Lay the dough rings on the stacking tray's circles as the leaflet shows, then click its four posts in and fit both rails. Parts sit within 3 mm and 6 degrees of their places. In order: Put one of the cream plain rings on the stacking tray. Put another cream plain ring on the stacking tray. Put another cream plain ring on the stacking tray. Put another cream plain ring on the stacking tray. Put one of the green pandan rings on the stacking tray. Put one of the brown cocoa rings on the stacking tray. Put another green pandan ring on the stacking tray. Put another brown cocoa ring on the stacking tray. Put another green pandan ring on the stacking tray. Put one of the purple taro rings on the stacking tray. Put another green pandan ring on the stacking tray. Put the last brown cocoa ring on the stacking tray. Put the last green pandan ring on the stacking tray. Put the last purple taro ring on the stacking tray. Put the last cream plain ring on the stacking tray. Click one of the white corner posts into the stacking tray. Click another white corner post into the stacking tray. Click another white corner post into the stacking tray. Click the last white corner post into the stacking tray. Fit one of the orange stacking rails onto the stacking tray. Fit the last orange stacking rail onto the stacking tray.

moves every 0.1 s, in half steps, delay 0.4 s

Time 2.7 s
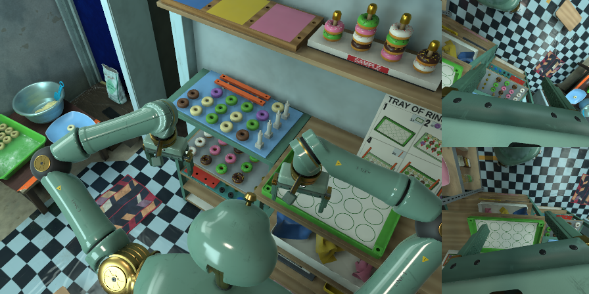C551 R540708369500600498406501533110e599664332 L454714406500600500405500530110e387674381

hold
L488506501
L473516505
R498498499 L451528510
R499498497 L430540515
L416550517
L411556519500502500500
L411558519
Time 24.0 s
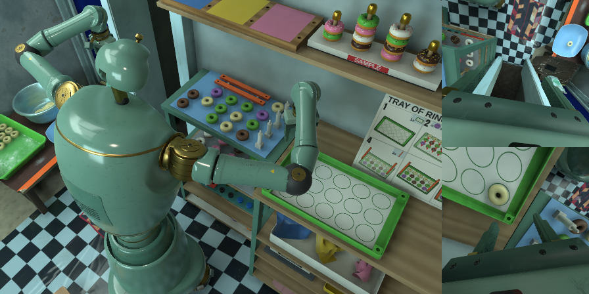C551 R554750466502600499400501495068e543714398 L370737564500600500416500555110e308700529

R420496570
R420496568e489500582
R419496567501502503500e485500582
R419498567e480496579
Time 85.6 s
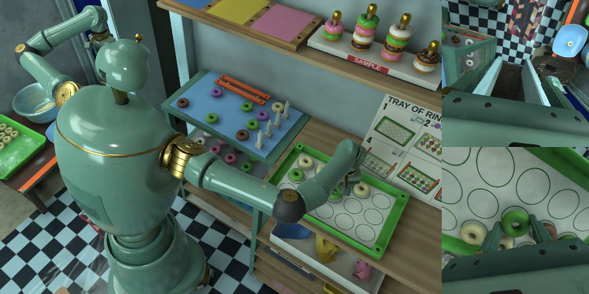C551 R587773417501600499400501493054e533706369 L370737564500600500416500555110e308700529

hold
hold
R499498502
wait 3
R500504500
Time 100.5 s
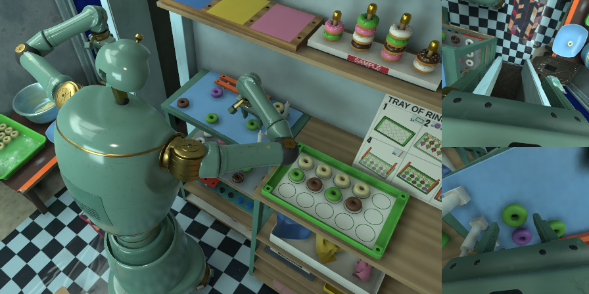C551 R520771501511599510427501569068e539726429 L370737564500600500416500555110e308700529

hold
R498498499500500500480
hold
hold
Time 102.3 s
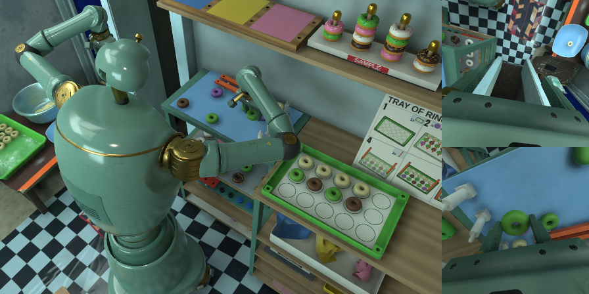C551 R520760501511599510427501569053e540719430 L370737564500600500416500555110e308700529

R500458496
R508440488500502500500
R521434475500504500500
R543456452499508502500
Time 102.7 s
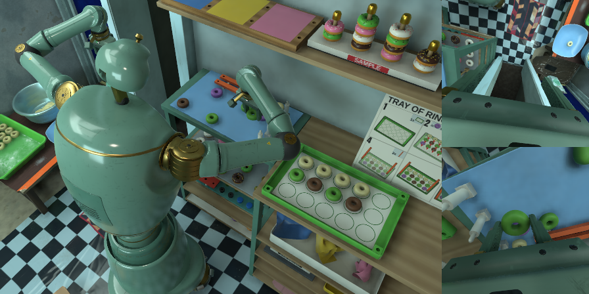C551 R520760501511599510427501569053e540719430 L370737564500600500416500555110e308700529

R564482431499512502500e514496425
R572496419500512500500
R572500415498512499500
R571502417498514499500
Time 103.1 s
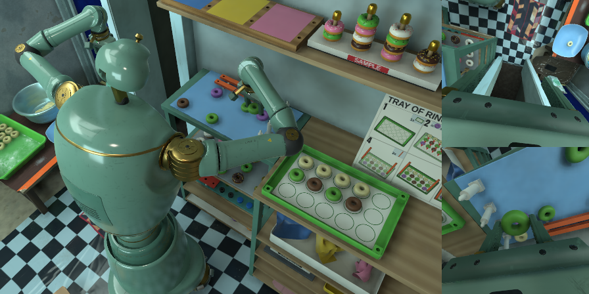C551 R523747497511599511429500570053e542710424 L370737564500600500416501555110e308700529

R573504418498514499500
R575502418500512500500
R575500418500512500500
R574496420498514499500
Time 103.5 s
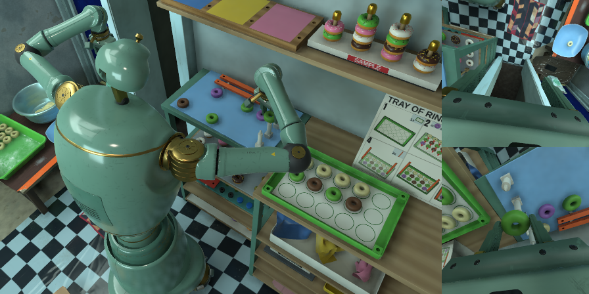C551 R538746480511599509436500576053e544710404 L370737564500600500416501555110e308700529

R572496419498514499500
R575498418500514500500
R577498419500512500500
R577498419498512499500
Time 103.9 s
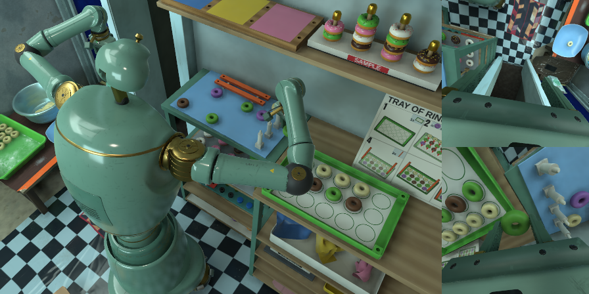C551 R554747462512599508443500582053e541709387 L370737564501600500416501555110e308700529

R577496419499514497500
R574496420501514498500
R572496419500514500500
R571496421498514499500
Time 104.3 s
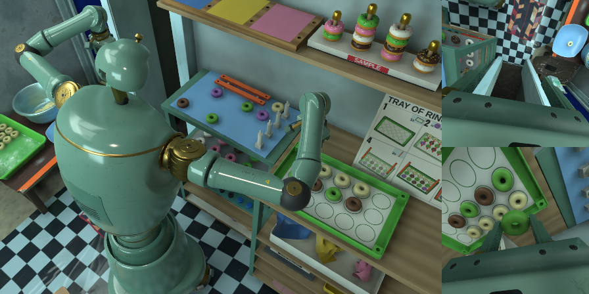C551 R571746445512599507451500587053e537707376 L370737564501600500416501555110e308700529

R571498421499512497500
R571502421499512497500
R572508419499514497500
R572518419498514499500
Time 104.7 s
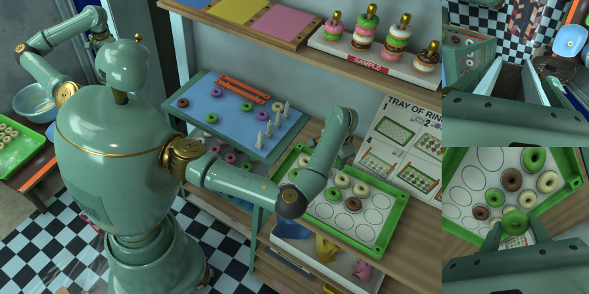C551 R587746427512599505461500592053e534705371 L370737564501600500416500555110e308700529

R569530422500512500500
R557552437499510497500
R544572455499508497500
R526590475
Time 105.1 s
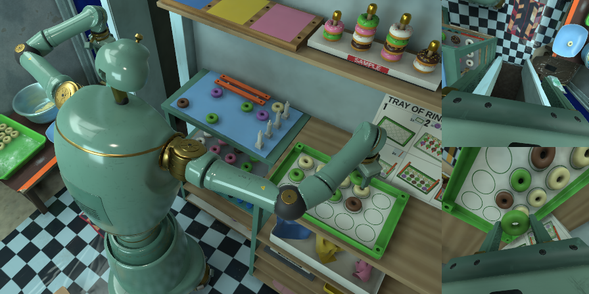C551 R603747410513599504470500595053e535706372 L370737564501600500416500555110e308700529

R511596492
R502574501
R498548504
R498522504
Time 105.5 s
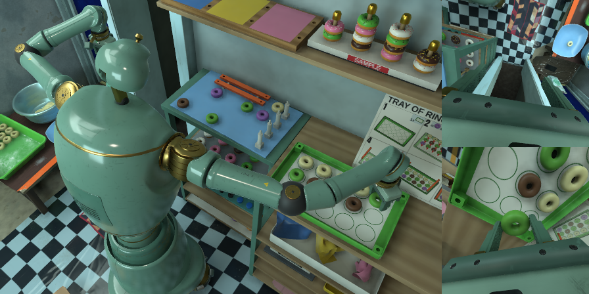C551 R613757398513599503476500597053e537708376 L370737564501600500416500555110e308700529

hold
R497500501
hold
hold
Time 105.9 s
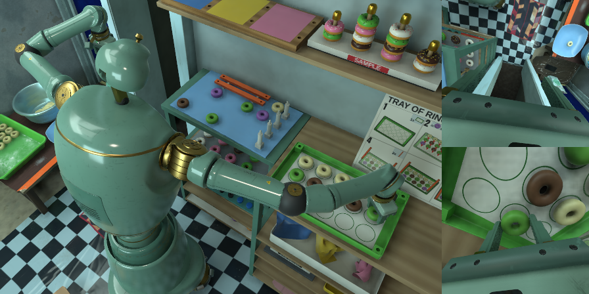C551 R615774397514599503477500597053e537712377 L370737564500600500416500555110e308700529

R500502500
R500504500500500500515
R500504500500500500511
hold
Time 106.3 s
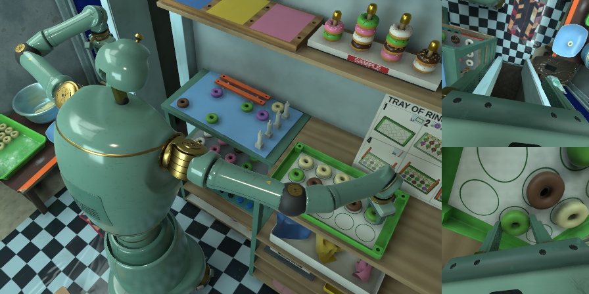C551 R615774397514599503476500597053e537712377 L370737564500600500416500555110e308700529

hold
R500494500
R501478498
R498458499
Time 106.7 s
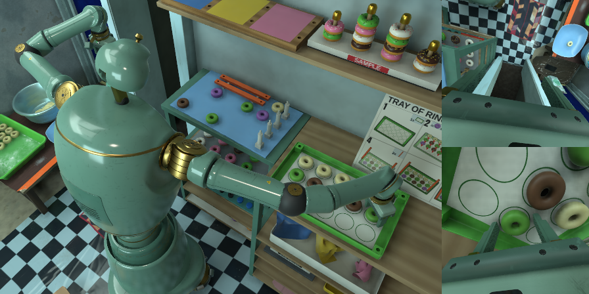C551 R615775397514599503476500597064e537712377 L370737564500600500416500555110e308700529

R490430506
R481412517500500500504
R465416536
R451430556499500502500
